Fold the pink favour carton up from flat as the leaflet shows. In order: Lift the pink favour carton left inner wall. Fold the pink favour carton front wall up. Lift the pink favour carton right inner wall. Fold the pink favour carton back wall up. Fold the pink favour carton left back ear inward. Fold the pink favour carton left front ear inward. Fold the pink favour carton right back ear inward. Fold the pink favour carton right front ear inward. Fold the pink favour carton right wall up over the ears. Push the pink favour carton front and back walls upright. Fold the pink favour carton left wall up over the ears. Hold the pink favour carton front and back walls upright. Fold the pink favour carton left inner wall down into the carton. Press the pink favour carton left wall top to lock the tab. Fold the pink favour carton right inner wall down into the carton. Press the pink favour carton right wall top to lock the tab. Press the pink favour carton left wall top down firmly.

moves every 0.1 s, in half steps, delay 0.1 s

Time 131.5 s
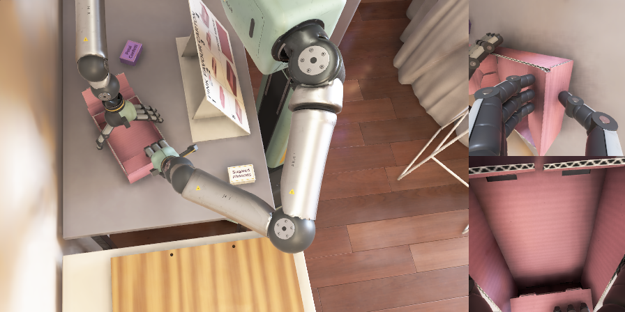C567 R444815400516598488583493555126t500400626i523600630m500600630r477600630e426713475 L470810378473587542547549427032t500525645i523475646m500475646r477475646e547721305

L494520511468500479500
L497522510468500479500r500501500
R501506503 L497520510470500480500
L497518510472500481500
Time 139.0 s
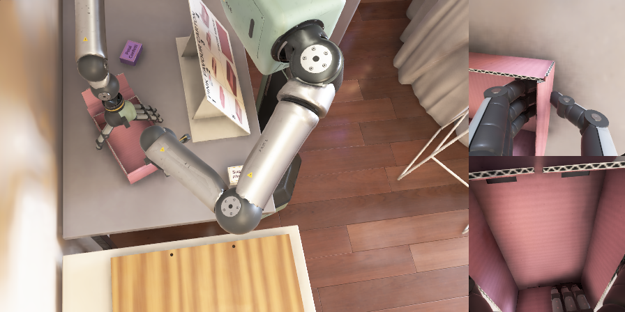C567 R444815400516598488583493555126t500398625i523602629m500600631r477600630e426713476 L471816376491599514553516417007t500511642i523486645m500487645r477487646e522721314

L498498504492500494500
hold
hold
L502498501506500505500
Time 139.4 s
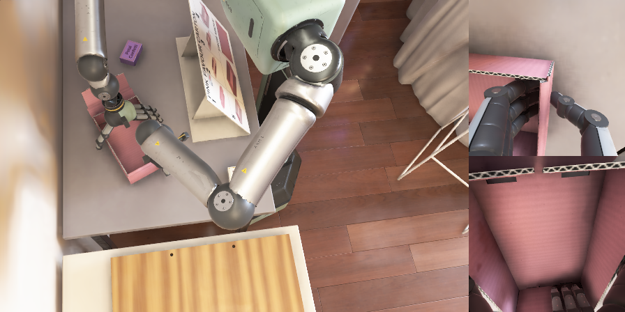C567 R444815400516598488583493555126t500398625i523602629m500600631r477600630e426713475 L471816376493599511553513416007t500511642i523487645m500487645r477487646e519720315

L503498499511500508500
L501498498510500507500
hold
L501498503495500497500
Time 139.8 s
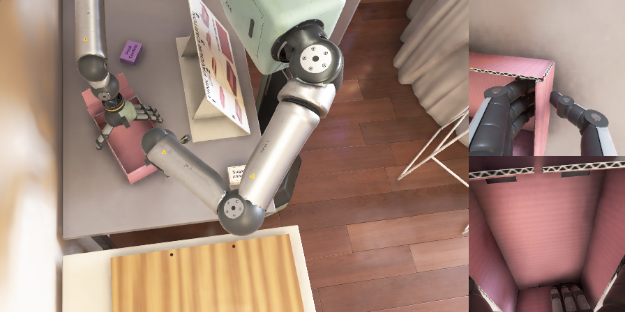C567 R444815400516598488583493555126t500398625i523602629m500600631r477600630e426713476 L471816376489598516553519417007t500511642i523487645m500487645r477487646e525721312

L501498503487500491500
L500498504485500490500
L500498504489500492500
Rt500504503 L502498501500500500500
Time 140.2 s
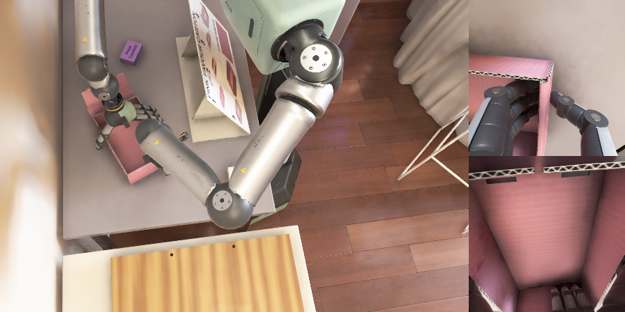C567 R444815400516598488583493555126t500398625i523602629m500600631r477600630e426713475 L471816376495600507553509416006t500511642i523487645m500487645r477487646e517720317

L503498499511500508500
L503498499513500509500
L503498499509500505500
L499498502498500499500
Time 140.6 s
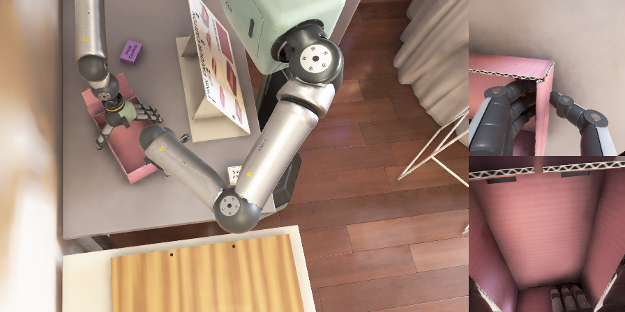C567 R444815400516598488583493555126t500399626i523602629m500600631r477600630e426713476 L471816376491599514553517417006t500510642i523487645m500487645r477487646e524721313

L498498504489500492500e460490520
L498498504490500493500
hold
hold
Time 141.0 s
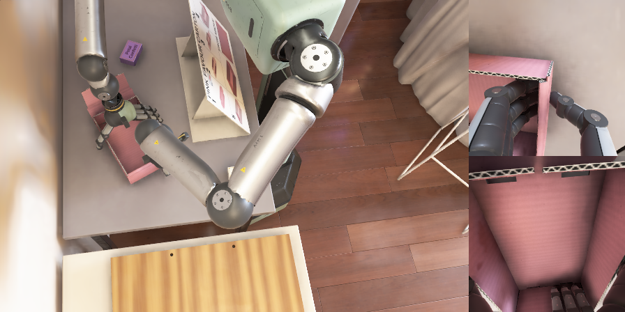C567 R444815400516598488583493555126t500399626i523602629m500600631r477600630e426713475 L471816376494599509553511416005t500510642i523487645m500487645r477488646e519720316

R502496501t500502502i500501499
R503484499497500501500t500501501m500499501 L501498503
R503468499t500500499i500501500m500501500
R501454503t500499500i500498501m500502498r500499500e494470499
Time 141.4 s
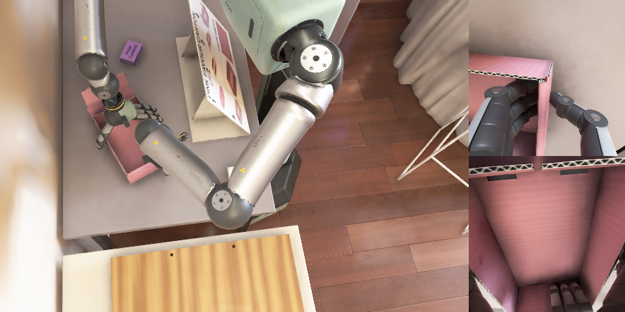C567 R444810400516598487583494555126t500400626i523603628m500600631r477600630e426712477 L471816376494599509553511416005t500510642i523487645m500487645r477488646e519720316

R496446507t500499500i500498501m500502497r500501499
R493446512501502498500t500505504i500496503m500499500r500498501
R493454510505512496500t500502502i500499501m500499500r500497502
R495464504505524494500t500504504i500495503m500495503r500493504
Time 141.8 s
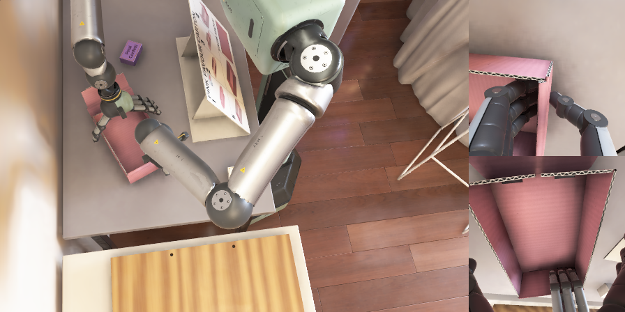C567 R443801402517598487585492552126t500402628i523599631m500600630r477598631e424705479 L471816376494599509553511416005t500510642i523487645m500487645r477488646e518720316

R496474500506532492500t500506506i500492505m500491505r500491506
R496482498506534489500t500510508i500489507m500489507r500489507
R496484498507534488500t500512509i500489507m500489508r500489508
R499484497507534488500t500512509i500491506m500489507r500490506 L502498501
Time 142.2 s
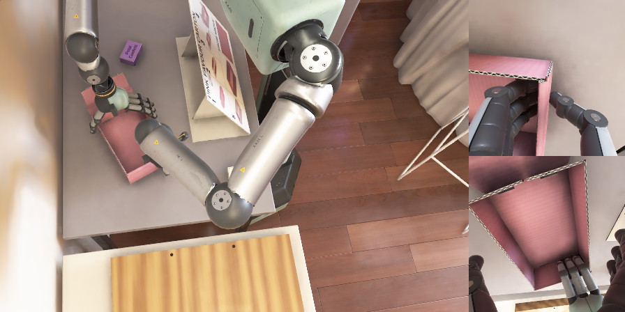C567 R442796401522597487595482525126t500411636i523587639m500587639r477586640e424705481 L471816376494599509553511416005t500510642i523487645m500487645r477487646e519720316

R499484497507534490500t500511508i500491506m500489507r500490506
R499484497507536490500t500511507i500490506m500488507r500489506
R497484496506536489500t500512506i500489506m500488505r500489505
R497486496506534489500t500512504i500488504m500488503r500489503
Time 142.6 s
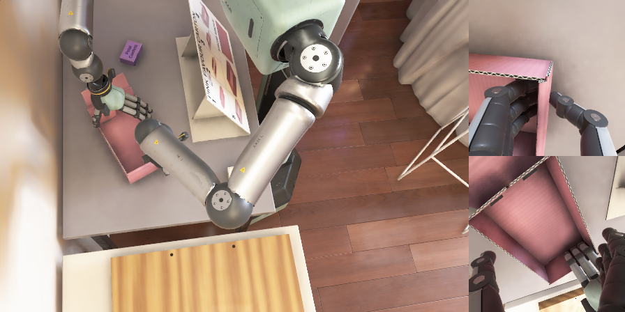C567 R441793400525596486597475501126t500421643i523577645m500575646r477575646e424706481 L471816376494599509553511416005t500510642i523487645m500487645r477487646e519720316

R497490496506534489500t500509502i500488502m500490501r500490501
R497496496503534490500i500490500m500490500r500490500
R497500496501534489500t500503500i500491500m500490500r500490500
R496502495501534489500t500504500i500491500m500490500r500490500
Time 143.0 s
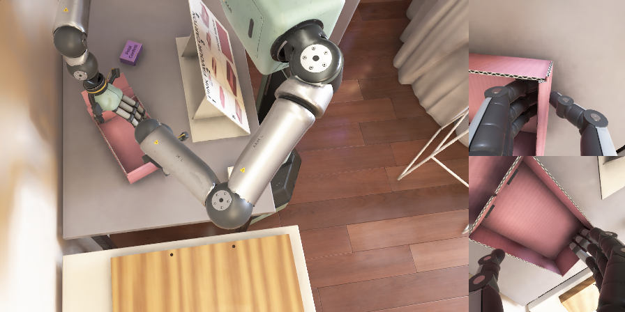C567 R440792399529594481591467476114t500430646i523563647m500561647r477562647e424708484 L471816376494599509553511416005t500510642i523487645m500487645r477487646e519720316

R497506494501532489500t500507500i500490500m500490500r500489500
R495508493500532491500t500509499i500489500m500489500r500489500
R495510493498534490500t500510499i500488500m500489500r500489500
R495512493498534490500t500510499i500488500m500489500r500490500e502518517 Lt500477488i500515494m500516494r500515494
